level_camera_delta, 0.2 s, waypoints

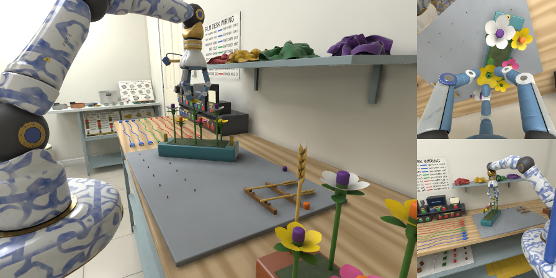R -55 86 832, -4 100 -7, 54 8 84, 31, tips 0 -21 147, 22 12 148, -22 11 147. Base. Camera 323, -1 28 96, 100 3 0

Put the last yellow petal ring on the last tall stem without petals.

R500505500500499500485t500504498i491496497m508496497 B500500500
